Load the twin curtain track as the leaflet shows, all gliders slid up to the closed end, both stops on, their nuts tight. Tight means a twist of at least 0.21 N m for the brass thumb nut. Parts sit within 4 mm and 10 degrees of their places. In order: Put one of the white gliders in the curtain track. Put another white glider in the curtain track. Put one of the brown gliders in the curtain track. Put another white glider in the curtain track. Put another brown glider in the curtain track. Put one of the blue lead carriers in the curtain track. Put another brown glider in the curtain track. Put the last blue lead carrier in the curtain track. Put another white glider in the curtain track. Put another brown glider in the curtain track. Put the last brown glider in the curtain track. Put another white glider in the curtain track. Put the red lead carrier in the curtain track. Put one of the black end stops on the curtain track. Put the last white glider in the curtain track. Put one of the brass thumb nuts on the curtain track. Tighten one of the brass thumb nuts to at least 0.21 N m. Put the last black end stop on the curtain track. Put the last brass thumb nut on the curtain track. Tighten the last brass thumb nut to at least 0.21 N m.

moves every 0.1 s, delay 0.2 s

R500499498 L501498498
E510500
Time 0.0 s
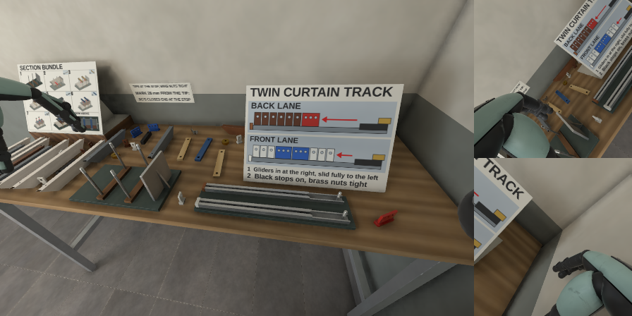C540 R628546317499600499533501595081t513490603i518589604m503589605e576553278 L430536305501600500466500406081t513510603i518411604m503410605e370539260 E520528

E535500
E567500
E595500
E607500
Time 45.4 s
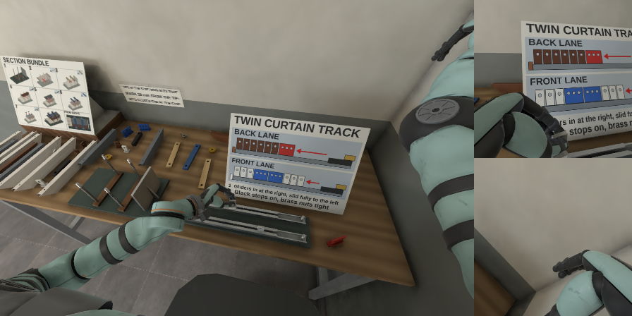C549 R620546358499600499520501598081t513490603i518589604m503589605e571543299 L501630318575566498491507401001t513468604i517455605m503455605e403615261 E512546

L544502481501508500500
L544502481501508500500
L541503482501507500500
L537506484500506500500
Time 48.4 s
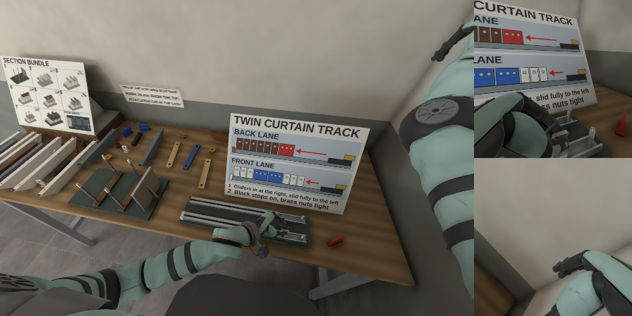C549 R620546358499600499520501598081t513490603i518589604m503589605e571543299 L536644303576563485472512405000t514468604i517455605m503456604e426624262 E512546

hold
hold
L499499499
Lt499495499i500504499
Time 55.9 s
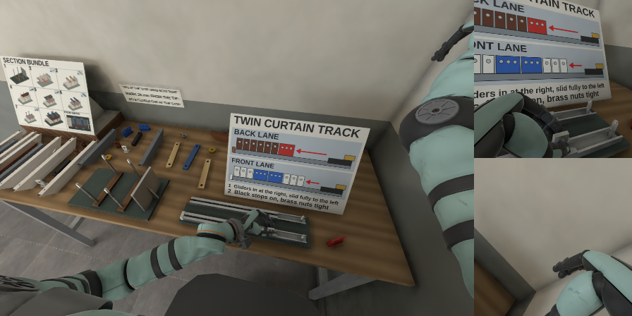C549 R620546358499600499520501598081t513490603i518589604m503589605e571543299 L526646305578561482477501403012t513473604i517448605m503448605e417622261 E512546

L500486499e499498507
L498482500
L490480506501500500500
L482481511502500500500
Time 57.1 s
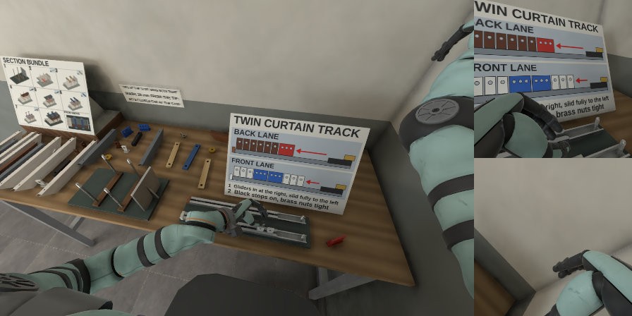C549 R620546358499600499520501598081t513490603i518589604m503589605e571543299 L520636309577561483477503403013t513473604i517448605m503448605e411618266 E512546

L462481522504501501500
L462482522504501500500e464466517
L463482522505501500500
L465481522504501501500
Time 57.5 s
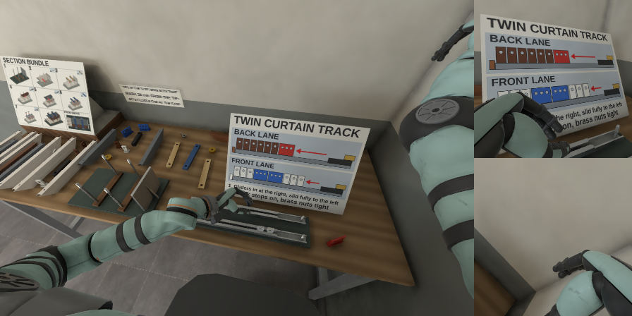C549 R620546358499600499520501598081t513490603i518589604m503589605e571543299 L505629318577563486475509403013t513473604i517448605m503448605e396606272 E512546

L468483527503501501500
L472487532503501500500
L475490535503501500500
L477491537503500501500
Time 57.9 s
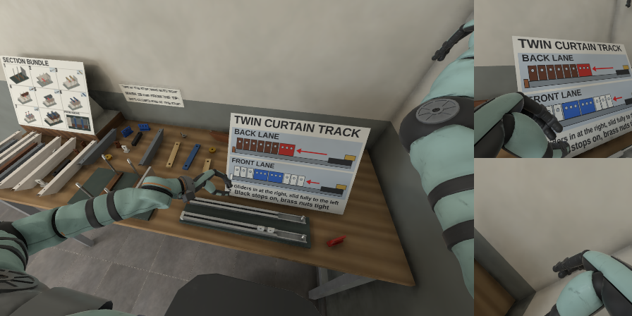C549 R620545358499600499520501598081t513490603i518589604m503589605e571543299 L490622330576564488473514405013t513473604i517448605m503448605e385589279 E512546

L478491539502500501500
L479491539502501500500
L478491539503500500500
L477490540
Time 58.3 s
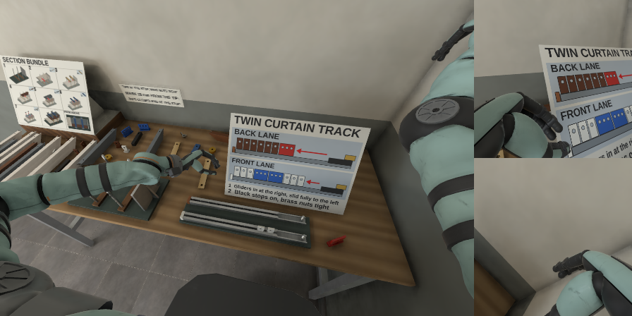C549 R620546358499600499520501598081t513490603i518589604m503589605e571543299 L482619345575565489472516405013t513473604i517448605m503448605e383576287 E512546

L477489540502500501500
L478489538503500502500
L482492529
L487494520501500501500
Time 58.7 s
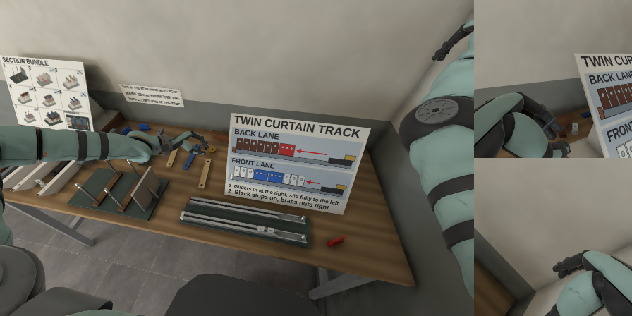C549 R620546358499600499520501598081t513490603i518589604m503589605e571543299 L472615364576565492473520406013t513473604i517448605m503448605e389552300 E512546

L494496510
hold
L501499498
hold
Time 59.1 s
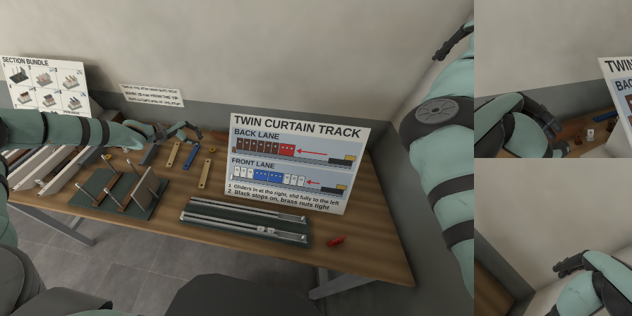C549 R620545358499600499520501598081t513490603i518589604m503589605e571543298 L467614372575566492472521406013t513473604i517448605m503448605e394547305 E512546

hold
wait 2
L502499498
hold
L501498498
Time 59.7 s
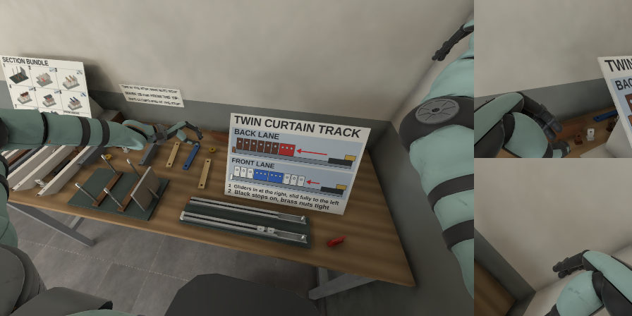C549 R620545358499600499520501598081t513490603i518589604m503589605e571543298 L467614372575566493472521406013t513473604i517448605m503448605e394547305 E512546

hold
hold
R501501498 L501501498e500506500
R501509499e498507502 L501508498e498515500
R500518499e497516504 L500517499e497524501
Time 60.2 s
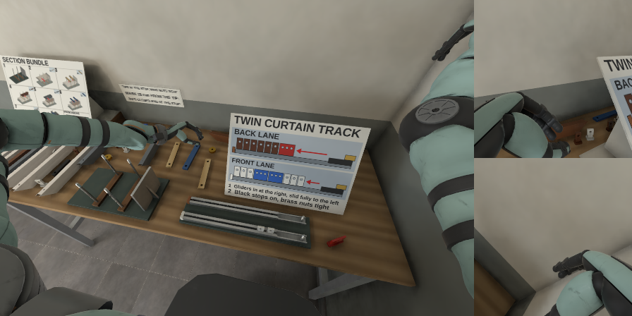C549 R620546358499600499520501598081t513490603i518589604m503589605e571544299 L467615371575566492472521406013t513473604i517448605m503448605e394548304 E512546

R500525500e496523505 L500524500e498529502
R500521500e497520505 L500521500e498525502
R500517499499500500500e499518505 L500517499e498522501
R501514497e499517505 L501514498500500500500e497520501
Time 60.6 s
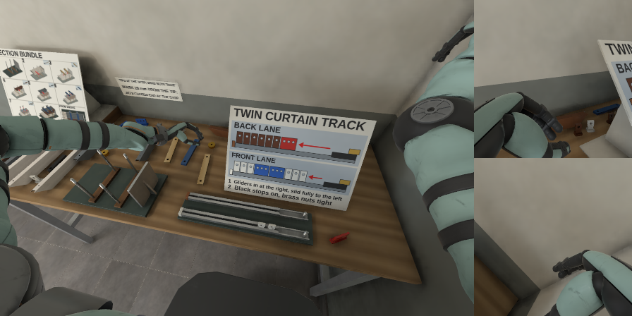C550 R619548356499600499520501598081t513490603i518589604m503589605e569543298 L467617369575566492472521406013t513473604i517448605m503448605e392549302 E512546

R501515496e499519506 L501515498e497521502
R500513497501500500500e499519506 L501512498e496520501
R500504497e500511504 L500504499e496512500
R500498497 L500498498
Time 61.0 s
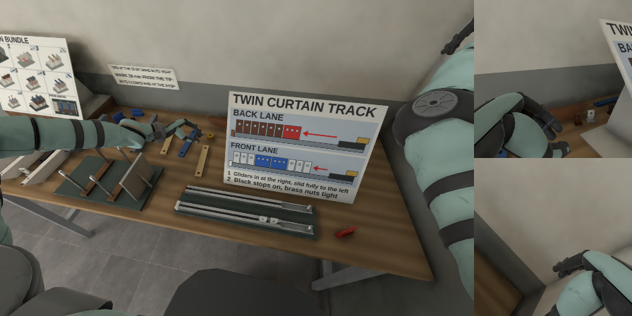C551 R618546352499600499520501598081t513490603i518589604m503589605e567542297 L466615365575566492472520406013t513473604i517448605m503448605e390549299 E512546

hold
hold
hold
L507501506
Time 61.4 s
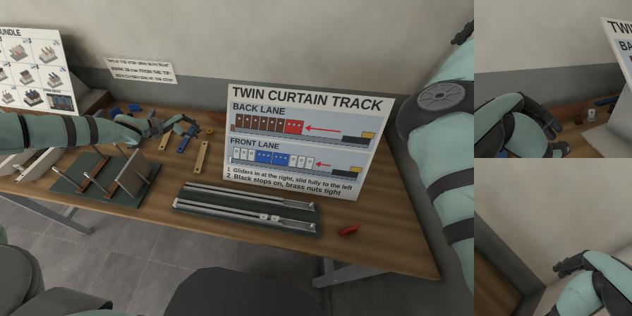C552 R618543350499600500520501598081t513490603i518589604m503589605e567542296 L465612364575566492472521406013t513473604i517448605m503448605e388549296 E512546

L514503515
L520504524
L525505530501500500500
L528505533
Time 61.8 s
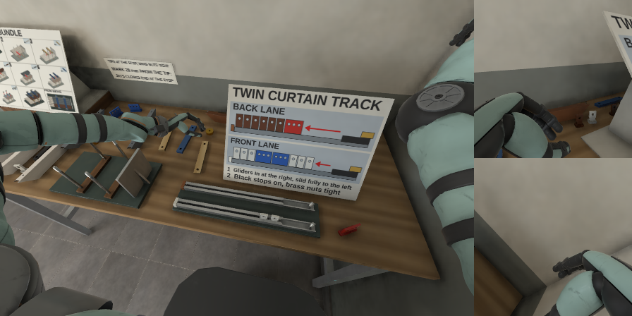C552 R618544351499600499520501598081t513490603i518589604m503589605e567542296 L469613369575566492472520406013t513473604i517448605m503448605e391550300 E512546

L528505533
L527504532
L527504529
L528506520
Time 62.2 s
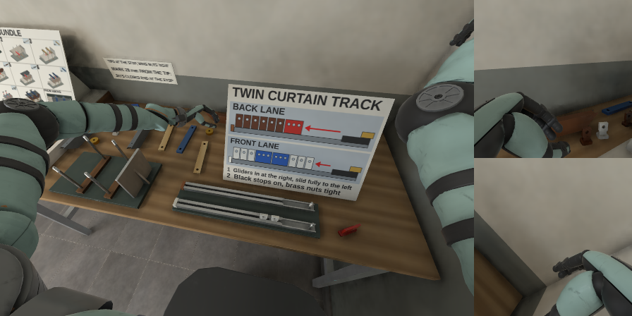C552 R618544350499600499520501598081t513490603i518589604m503589605e566542296 L482616385575565492471521407013t513473604i517448605m503448605e411555313 E512546

L528508510
L527509502
L526509496
L522507495
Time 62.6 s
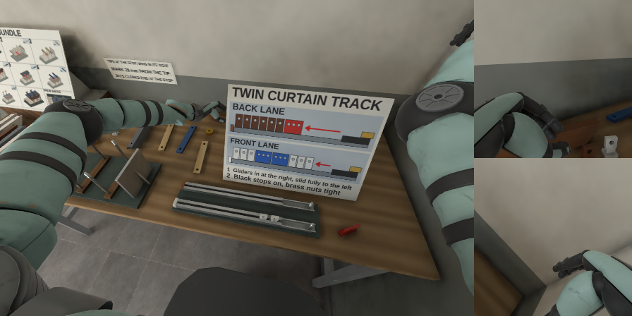C552 R618544350499600499520501598081t513490603i518589604m503589605e566542296 L494620391575566492471521407013t513473604i517448605m503448605e424560317 E512546

L516504496
L508502497
hold
hold
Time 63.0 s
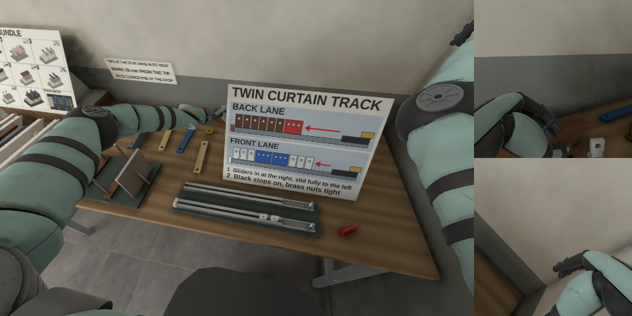C552 R618544350499600499520501598081t513490603i518589604m503589605e566542296 L501623390575566492472521406013t513473604i517448605m503448605e427563317 E512546

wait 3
L499498498
hold
L499498498
hold
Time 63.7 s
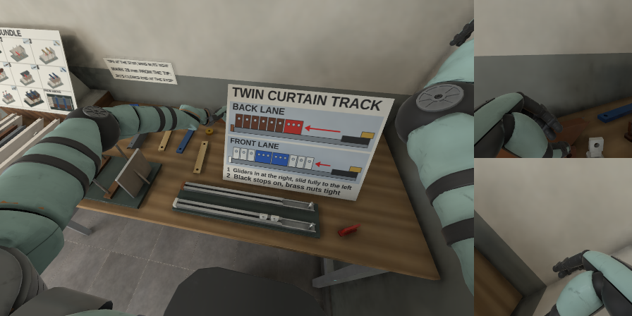C552 R618544350499600499520501598081t513490603i518589604m503589605e566542296 L501623390575566493472521406013t513473604i517448605m503448605e427563317 E512546

hold
hold
L501499498500501500500
L503501498
L503502498
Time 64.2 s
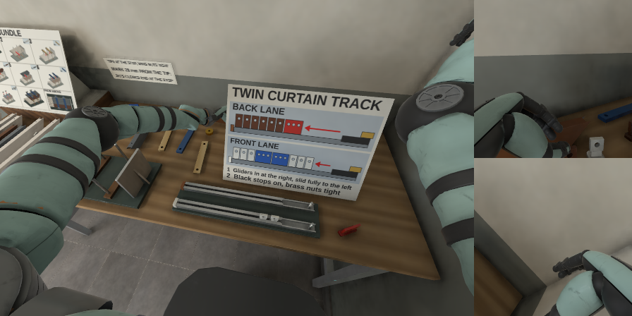C552 R618544350499600499520501598081t513490603i518589604m503589605e566542296 L501623390575566492472521406013t513473604i517448605m503448605e427563317 E512546

L503503497500500501500
L503503497
L503503498
L503503498
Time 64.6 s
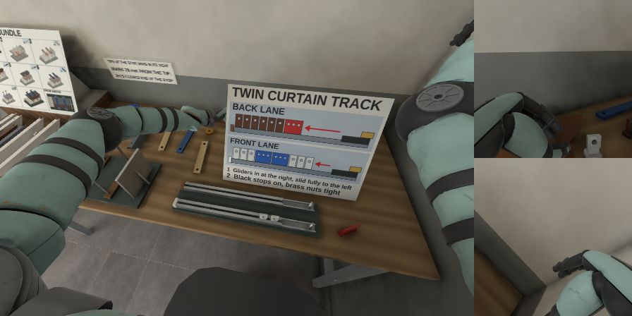C552 R618544350499600499520501598081t513490603i518589604m503589605e566542296 L503625389574566492471521407013t513473604i517448605m503448605e429564317 E512546

L502503497
L502503497
L502503497
L501504497
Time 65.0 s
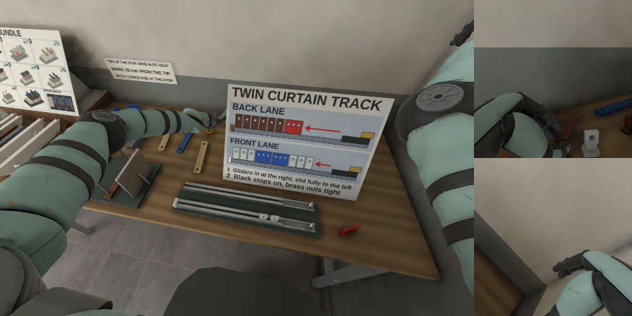C552 R618544350499600499520501598081t513490603i518589604m503589605e566542296 L504627389574566492471521407013t513473604i517448605m503448605e430566317 E512546

L501504498
L501503498
hold
L500499498m501500500
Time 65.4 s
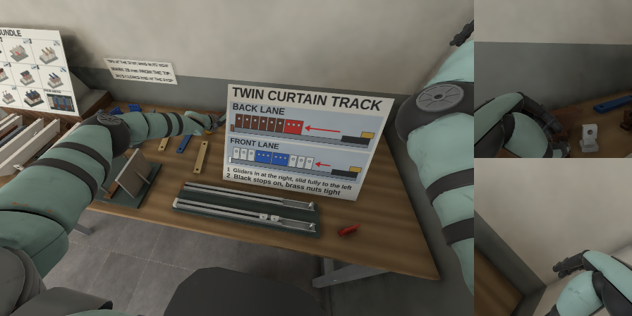C552 R618544350499600499520501598081t513490603i518589604m503589605e566542296 L504630389574566492471521407013t513473604i517448605m503448605e432568317 E512546

hold
hold
Lm500501500
Lt500496500i501504500m500505500
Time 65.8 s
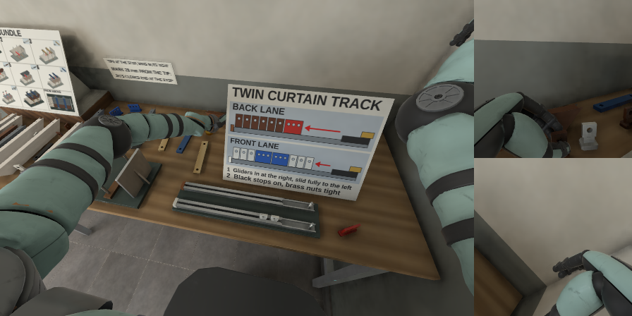C552 R618544350499600499520501598081t513490603i518589604m503589605e566542296 L505630389574566492471521407013t513473604i517448605m504448605e432568317 E512546

hold
Li500504500
Lt500501500i499500500m499500500
Lt500496499i500502499m500502499
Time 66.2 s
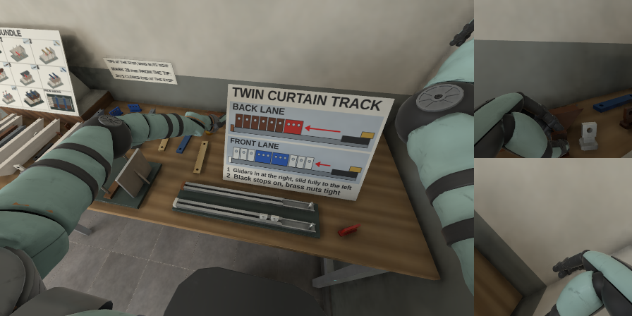C552 R618544350499600499520501598081t513490603i518589604m503589605e566542296 L504630389574566492471521407005t513470604i518451605m504453605e432568317 E512546

Lt500498500i500502500m500501500
Lt500499500i500501500
Lt500496498i500503499m500502499
Lt500494498i500504498
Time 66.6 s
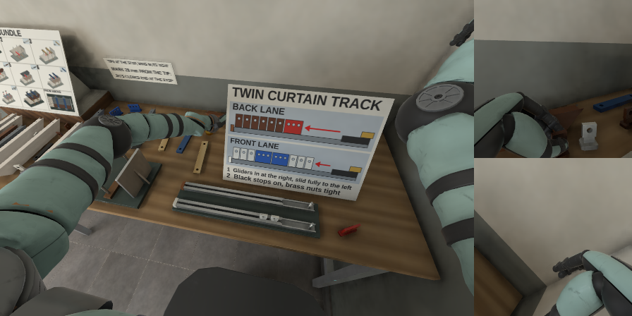C552 R618544350499600499520501598081t513490603i518589604m503589605e566542296 L505630389574566492471521407004t513469604i518452605m504453605e432568317 E512546

Li500504499m500503499
hold
L500496498
L499492497
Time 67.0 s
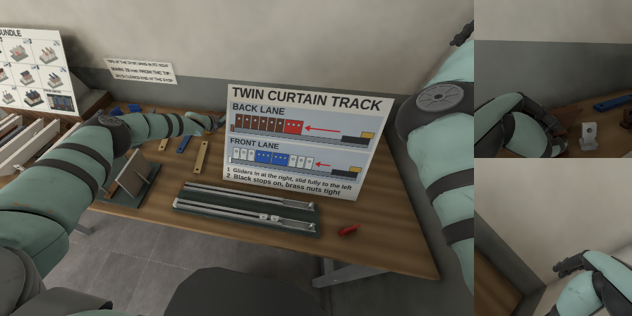C552 R618544350499600499520501598081t513490603i518589604m503589605e566542296 L504630389574566492471521407001t513468603i518453605m504454605e432568317 E512546

L496487497t500494498i500504498
L493484497
L486480497
L478476497
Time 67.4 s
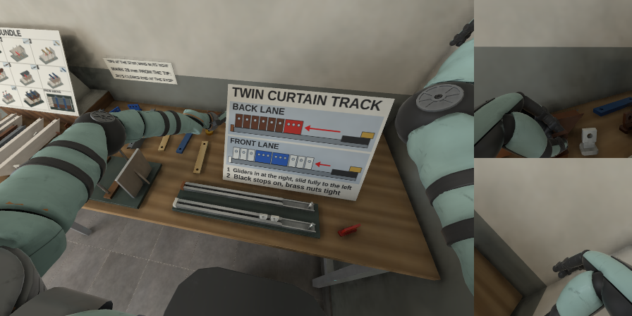C552 R618544350499600499520501598081t513490603i518589604m503589605e566542296 L503626388574566492471521407001t513468604i518454604m504455605e429566317 E512546

L473475494
L470476489
L468477481
L467478474
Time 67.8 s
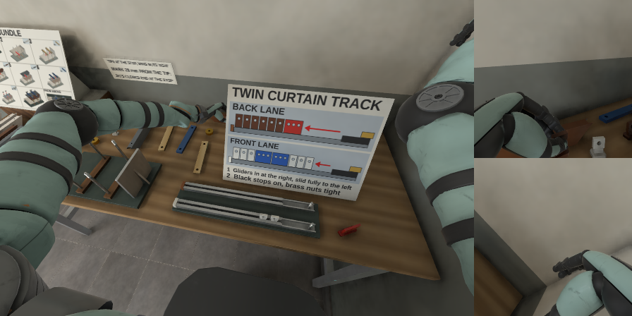C552 R618544350499600499520501598081t513490603i518589604m503589605e566542296 L494617387574567492471521407001t513468604i518454604m504455605e420558316 E512546

L469480468
L474483464
L484487460499500500500
L495491455498500500500
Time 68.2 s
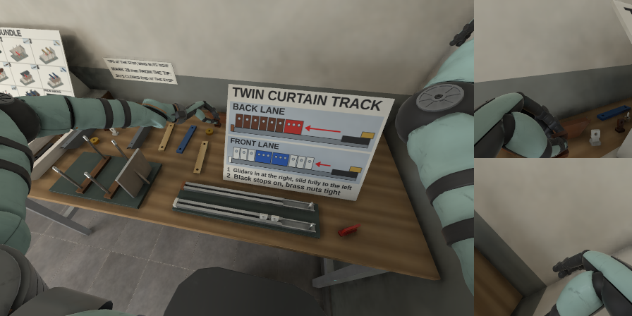C552 R618544350499600499520501598081t513490603i518589604m503589605e566542296 L480608376574567493472521406001t513468604i518454604m504455605e402549308 E512546

L502493451498500500500
L504493450498499500500
L506495451498499500500
L509496452498500500500t502494498i499503499
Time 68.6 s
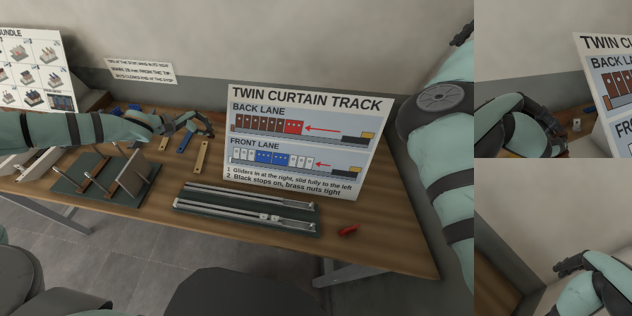C552 R618544351499600499520501598081t513490603i518589604m503589605e567542296 L477605357574567493473519406001t513468604i518454604m504455605e388549296 E512546

L518499457498500500500
L528503462498499500500
L535505466
L537505467499499500500e516537508
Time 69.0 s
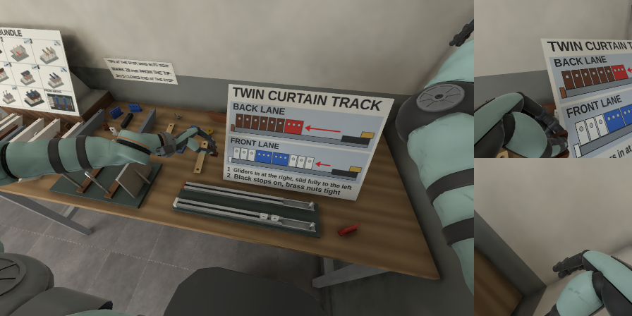C552 R618544351499600499520501598081t513490603i518589604m503589605e567542297 L483604338573567492475517405001t513468603i517454604m504455605e381558287 E512546

L537505468499499500500
L537505468499499500500
L539506471499499500500e532539512
L541507477499499500500
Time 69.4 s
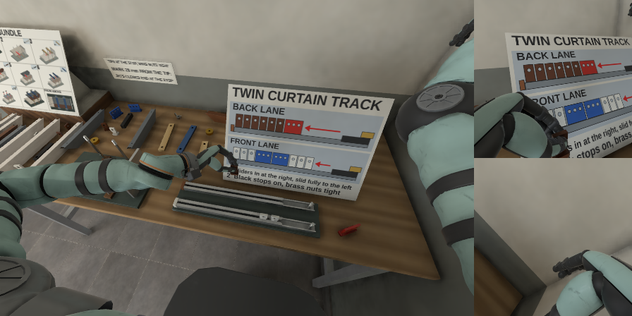C552 R618544351499600499520501598081t513490603i518589604m503589605e566542296 L501608322574567493477515404001t514467603i517454604m504455605e389580289 E512546

L544509482499499500500
L545509486499499501500
L545510487499499501500t500495499e548527507
L543511487
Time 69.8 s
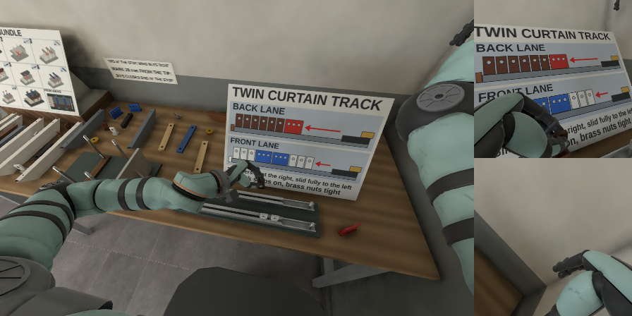C552 R618544351499600499520501598081t513490603i518589604m503589605e566542297 L517611314574567493478513403000t514467603i517454604m504455605e403592293 E512546

L535514490
L524518493e524514497
L514517496
L508514498
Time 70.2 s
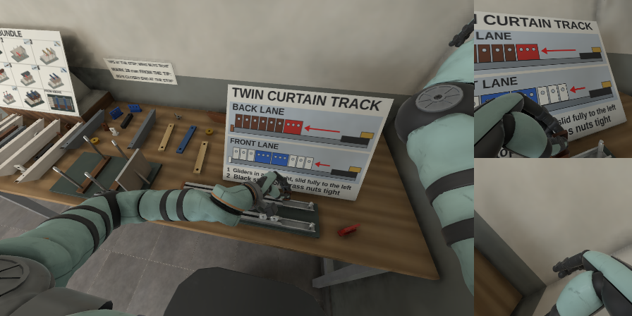C552 R618544351499600499520501598081t513490603i518589604m503589605e566542297 L535619310573568493479512403000t513467604i517454604m504455605e424605293 E512546

L503508499
hold
hold
hold
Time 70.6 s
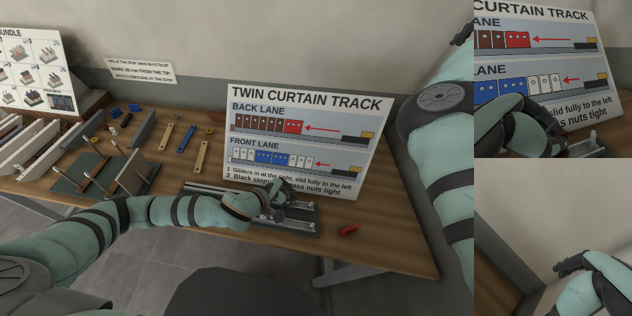C552 R618544351499600499520501598081t513490603i518589604m503589605e566542296 L538623309573568493479512403000t513467604i517454604m504455605e426607292 E512546

hold
hold
L500499500
L500499500500499500500
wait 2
L499499500499501500500
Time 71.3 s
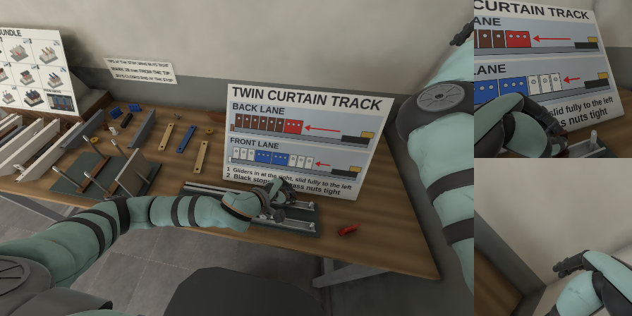C552 R618544351499600499520501598081t513490603i518589604m503589605e566542297 L538623310573568493480512403000t513467604i517454604m504455605e426607292 E512546

L499499500499502500500t499495498
L499499500499502500500
L499500500499503500500
L499500500499503500500
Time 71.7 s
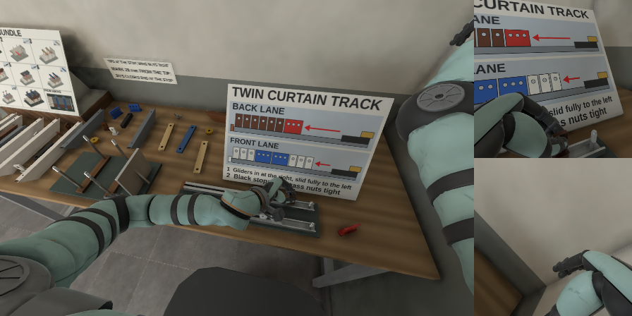C552 R618544351499600499520501598081t513490603i518589604m503589605e566542297 L538623310573568491478511403000t513467604i517454604m504455605e426606292 E512546

hold
L499499499500501500500
hold
hold
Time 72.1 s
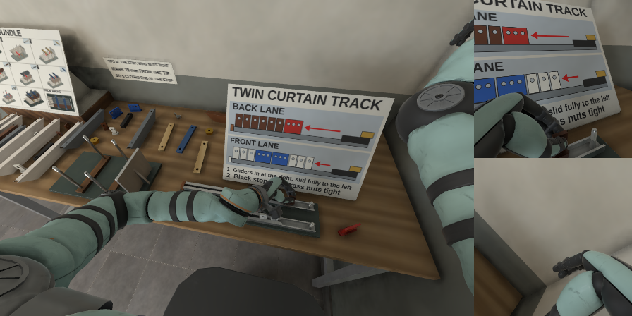C552 R618544351499600499520501598081t513490603i518589604m503589605e566542296 L537624310573568488475510404000t513467604i517454604m504455605e425605294 E512546

L500498498500499501500
L500498498500498501500
L500498498500498500500
L499498498500498500500
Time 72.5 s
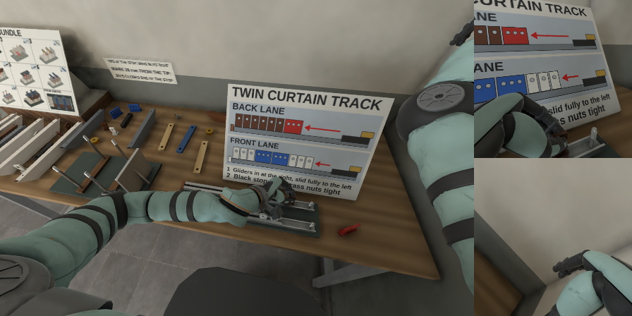C552 R618544351499600499520501598081t513490603i518589604m503589605e566542296 L537624310572568488475510404000t513467604i517454604m504455605e425605294 E512546

L499498498500498501500
hold
L500499499500500500500
hold
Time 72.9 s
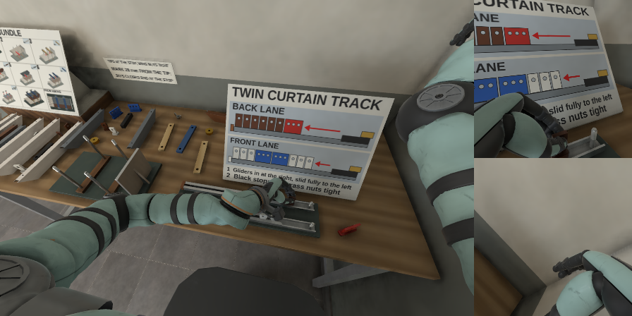C552 R618544351499600499520501598081t513490603i518589604m503589605e566542297 L537623309572569490478509403000t513467604i517454604m504455605e426606293 E512546

hold
L500498499499500500500
L500498499497500500500
L500498500495500500500e500493507
L499498500494501501500
L499498500494501501500
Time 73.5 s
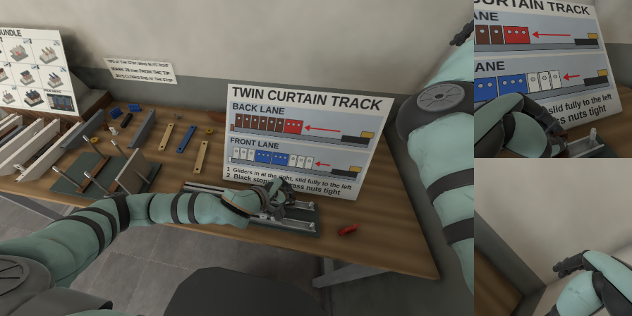C552 R618544351499600499520501598081t513490603i518589604m503589605e566542297 L537623309572568489478507403000t513467604i517454604m504455605e426606293 E512546

L499499500494500501500
L499499499495500500500
L499499499497501500500
hold
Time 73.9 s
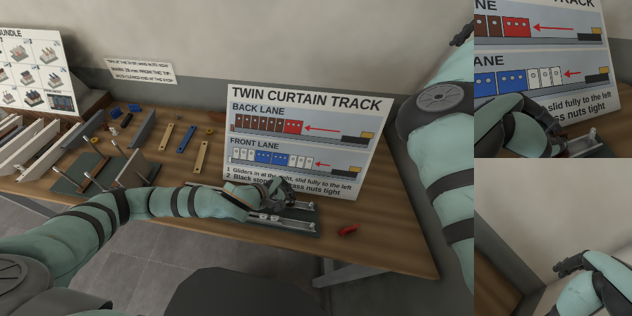C552 R618544351499600499520501598081t513490603i518589604m503589605e566542296 L537623309571568481477497403000t513467604i517454604m504455605e426603296 E512546

L500498499
hold
hold
hold
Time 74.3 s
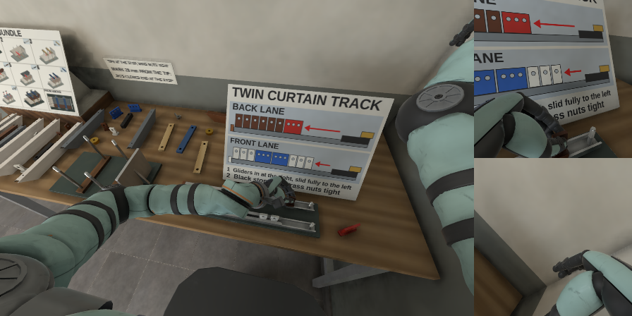C552 R618544351499600499520501598081t513490603i518589604m503589605e566542297 L537623309571568479476495403000t513467604i517454604m504455605e426602296 E512546

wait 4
L500499498501499500500
L499499498503499500500
L499498498505499499500
L499498498506499499500
L499498498506499499500
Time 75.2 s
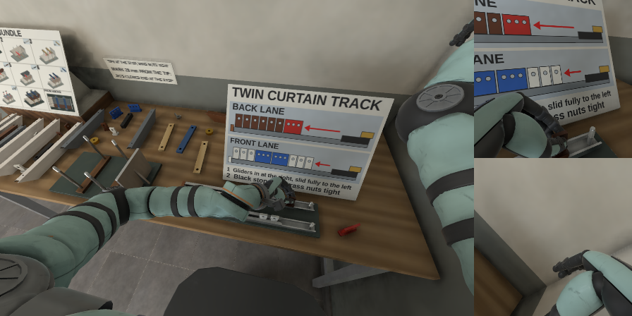C552 R618544351499600499520501598081t513490603i518589604m503589605e566542296 L537623309571568483478499403000t513467604i517454604m504455605e426604295 E512546

L499498499506499499500
L500499499506499499500
L500499498504500499500
L500498498502500499500
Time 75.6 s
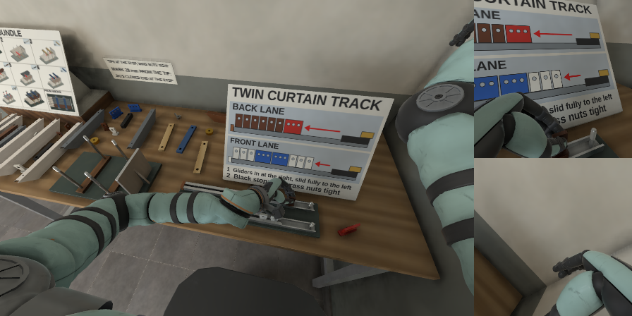C552 R618544351499600499520501598081t513490603i518589604m503589605e566542297 L537623309572568489479507403000t513467604i517454604m504455605e426606293 E512546

hold
hold
L499499500
L499500501
hold
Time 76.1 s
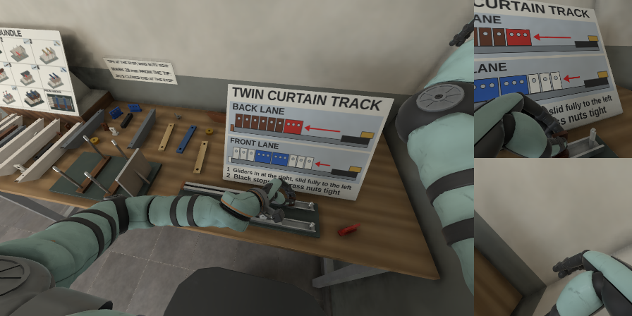C552 R618544351499600499520501598081t513490603i518589604m503589605e566542297 L537623309573568491479510403000t513467604i517454604m504455605e426607292 E512546

L500499500
L500499500
hold
hold
hold
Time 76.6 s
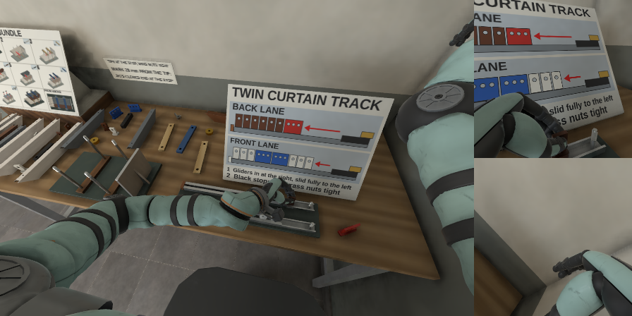C552 R618544351499600499520501598081t513490603i518589604m503589605e566542297 L537624310573568491479510403000t513467604i517454604m504455605e426607292 E512546

L499500499
L500501499
L500502499
L500502499
L500498499
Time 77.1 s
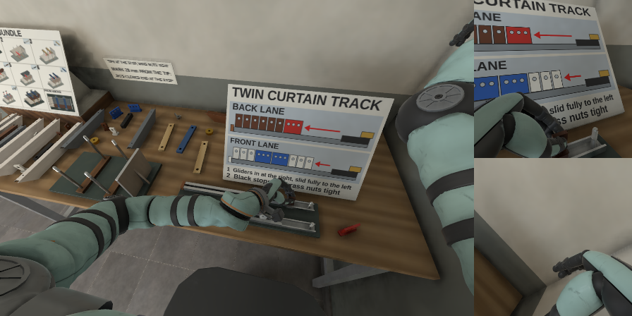C552 R618544351499600499520501598081t513490603i518589604m503589605e566542297 L537624310573568491479510403000t513467604i517454604m504455605e426607292 E512546

hold
hold
hold
L499499499
